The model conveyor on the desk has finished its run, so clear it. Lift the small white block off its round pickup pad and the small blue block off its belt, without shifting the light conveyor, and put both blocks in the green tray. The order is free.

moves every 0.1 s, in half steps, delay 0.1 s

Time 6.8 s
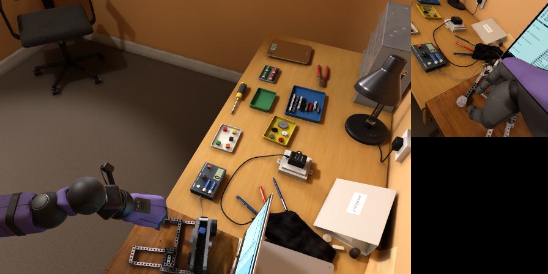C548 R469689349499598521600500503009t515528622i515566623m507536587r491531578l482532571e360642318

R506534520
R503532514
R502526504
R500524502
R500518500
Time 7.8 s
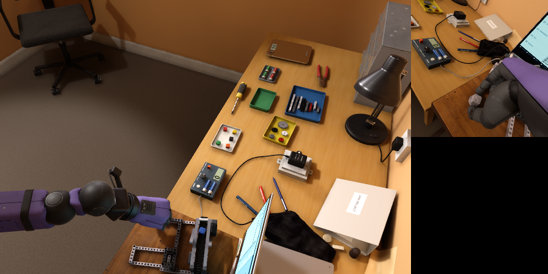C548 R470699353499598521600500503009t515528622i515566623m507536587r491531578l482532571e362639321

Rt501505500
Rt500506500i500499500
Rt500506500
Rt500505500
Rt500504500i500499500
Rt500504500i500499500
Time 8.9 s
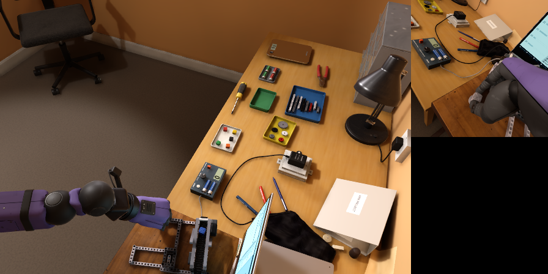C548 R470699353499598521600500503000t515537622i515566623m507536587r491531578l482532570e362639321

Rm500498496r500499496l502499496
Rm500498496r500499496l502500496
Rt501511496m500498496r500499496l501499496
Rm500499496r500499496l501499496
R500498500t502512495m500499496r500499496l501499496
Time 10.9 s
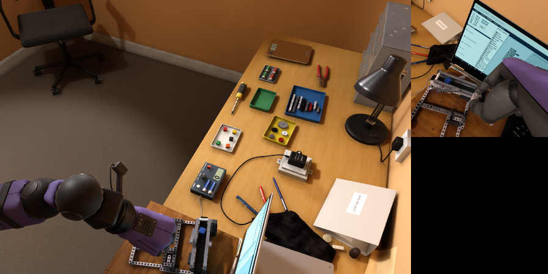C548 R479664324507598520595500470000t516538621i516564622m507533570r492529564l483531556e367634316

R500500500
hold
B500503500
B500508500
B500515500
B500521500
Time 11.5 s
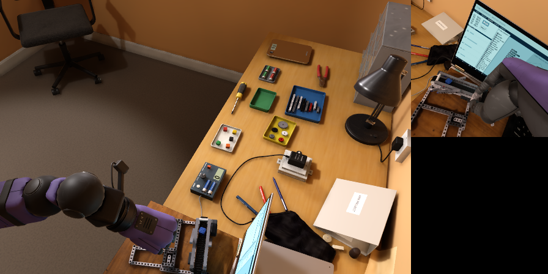C548 R480664325507598520595499470000t516538621i516564622m507533570r492529564l483531556e368634317

B500527500
B500533500
B500539500
B500544500
B499549500
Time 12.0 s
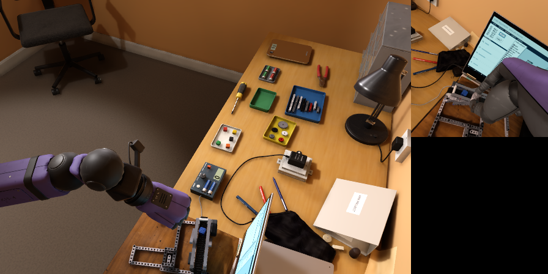C548 R487664340507598520595499470000t516538621i516564622m507533570r492529564l483531556e374634330

B499553500
B500558500
B500562500
B500566500
B500569500
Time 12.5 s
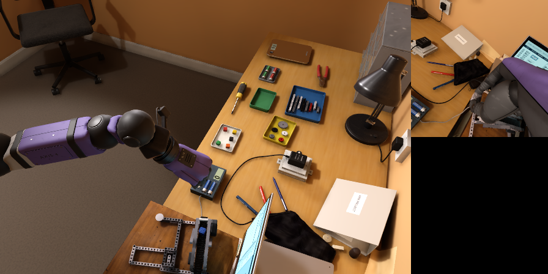C548 R499664366507598520595499470000t516538621i516564622m507533570r492529564l483531556e386634356

B500572500
B499574500
B499576500
B500577500
B500578500
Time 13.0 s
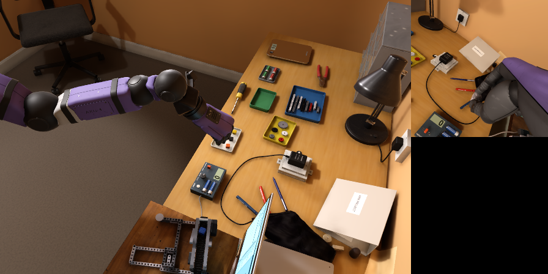C548 R515664401507598520595499470000t516538621i516564622m507533570r492529564l483531556e401634390

B500578500
B500578500
B500577500
B499576500
B499574500
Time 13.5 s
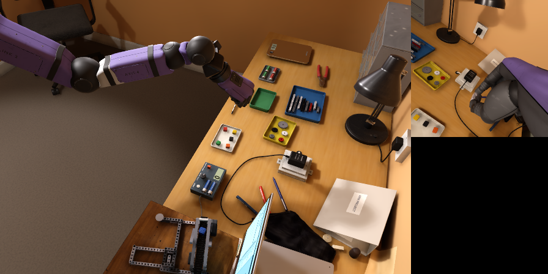C548 R532664437507598520595499470000t516538621i516564622m507533570r492529564l483531556e418634426

B500572500
B500570500
B500567500
B500563500
B500559500
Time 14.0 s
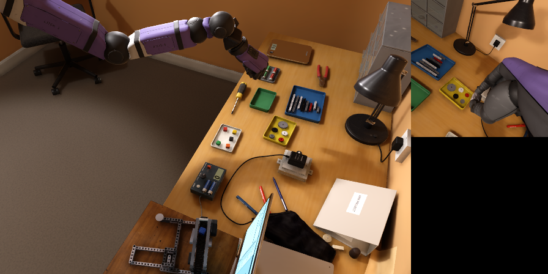C548 R545664467507598520595499470000t516538621i516564622m507533570r492529564l483531556e434634459

B499555500
B499550500
B500545500
B500539500
B500534500
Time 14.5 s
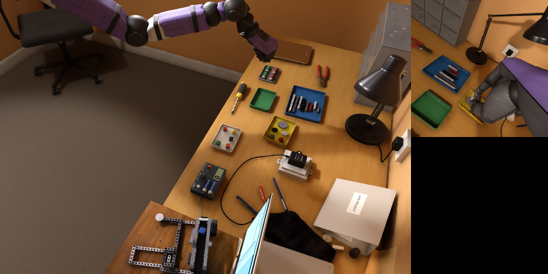C548 R558664494507598520595499470000t516538621i516564622m507533570r492529564l483531556e445634484

B500528500
B500522500
B500516500
B500510500
hold
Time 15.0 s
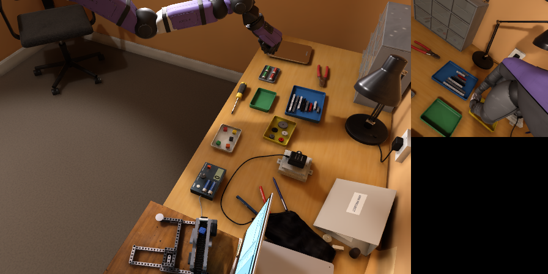C548 R563664505507598520595499470000t516538621i516564622m507533570r492529564l483531556e451634497

hold
hold
hold
hold
R500504500
R500512500e500512500
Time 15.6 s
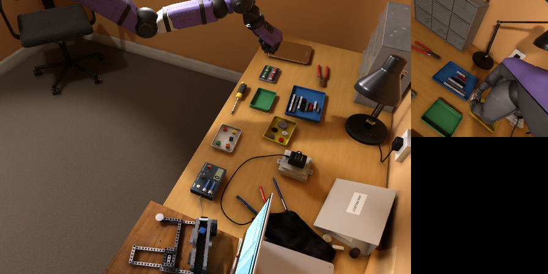C548 R563664505507598520595499470000t516538621i516564622m507533570r492529564l483531556e451634498

R500522500e500524500
R500534500e500536500
R500542500e500542500
R500552500e498546500
R500554500e498546498
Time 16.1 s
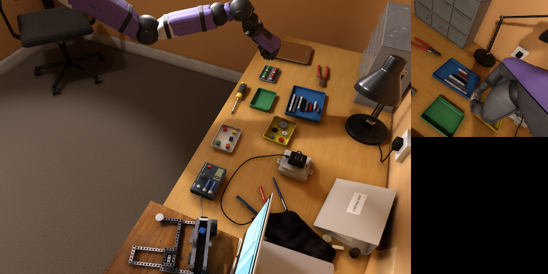C548 R563672505507598520595499470000t516538621i516564622m507533570r492529564l483531556e451640498

R500550500e498544500
R500544500e500544500
R500544500e500544500
R500542500e500544500
R500542500e500544500
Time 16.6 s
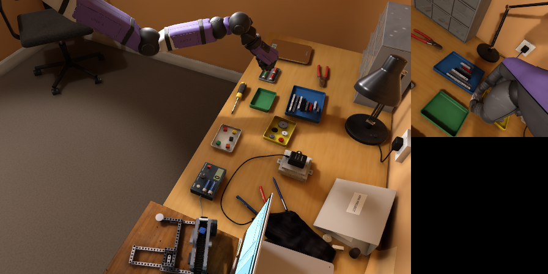C548 R563685505507598520595499470000t516538621i516564622m507533570r492529564l483531556e451652498

R500544500e500546500
R500546500e500546500
R500544500e500546500
R500546500e500546500
R500546500e500546500
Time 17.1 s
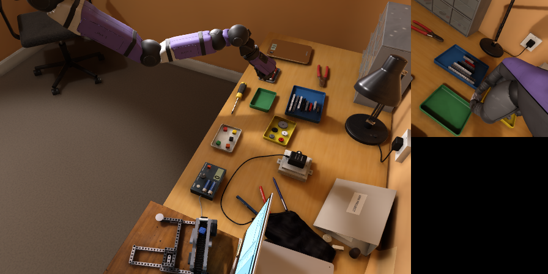C548 R563696505507598520595499470000t516538621i516564622m507533570r492529564l483531556e451663498

R500546500e500546500
R500546500e500546500
R500546500e500546500
R500544500e500544500
R500540500e500542500
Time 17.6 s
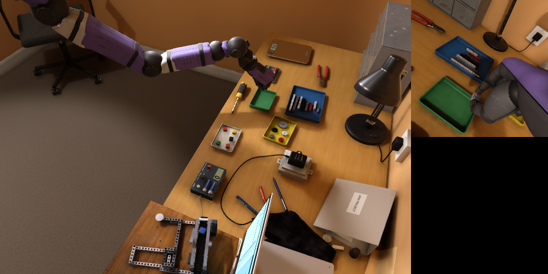C548 R563708505507598520595499470000t516538621i516564622m507533570r492529564l483531556e451675498

R500532500e502540502
R500520500e502532502
R500510500
hold
hold
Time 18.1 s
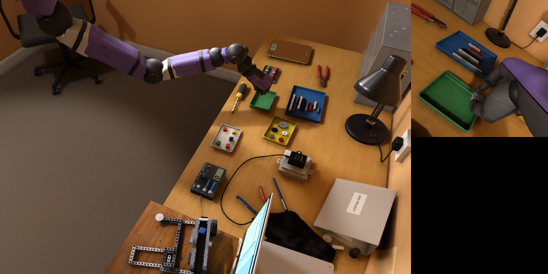C548 R563714505507598520595499470000t516538621i516564622m507533570r492529564l483531556e451684498

R509512511
R520522525
R525526534
R525528532
R520530526
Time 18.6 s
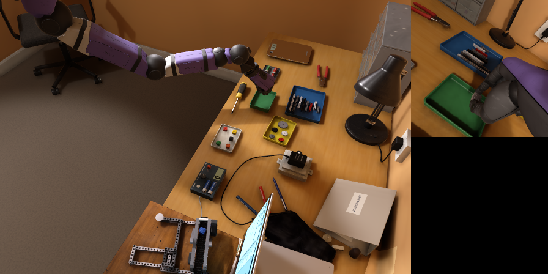C548 R567718510507598520595500470000t516538621i516564622m507533570r492529564l483531556e454681500

R518532521500500500500
R513532515
R507534509
R502532506
R500528502
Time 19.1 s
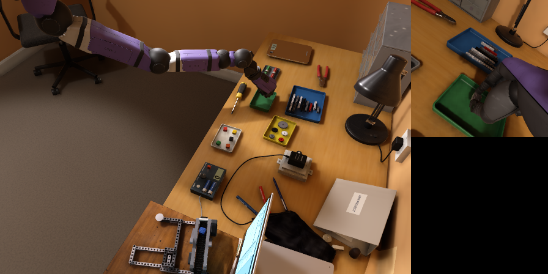C548 R571726514506598520595500470000t516538621i516564622m507533570r492529564l483531556e457675502

R500520500500500500500
R500514500
R500508500
hold
hold
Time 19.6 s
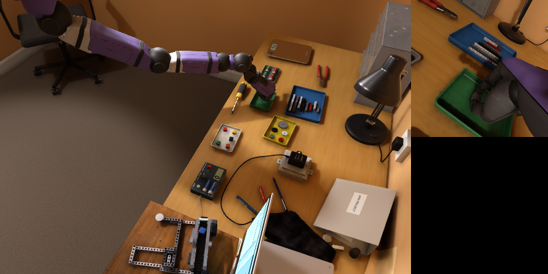C548 R571730514506598520595500470000t516538621i516564622m507533570r492529564l483531556e457674502

hold
Rt501506498i500495499
Rt501500500i501500500r500500501
Rt500499500i500502500r500500501
Rt500497500i500502500r500500499
Rt499496500i499503500r500500499
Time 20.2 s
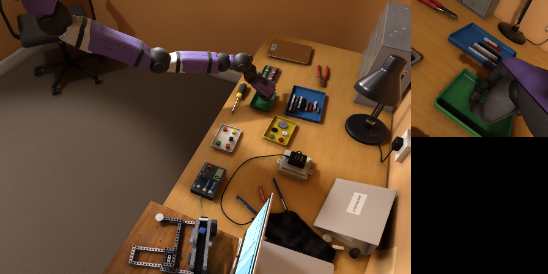C548 R571730514506598520595500470000t516536622i516566623m507533570r492529565l483531556e457674502

Rt499490500i499507500m500500503r500500503l500500502
Rt499490500i499505500m500501510l500500505
Ri500502500m500501507r499501509l500501510
Rm500502510l500501506
Rm500502507
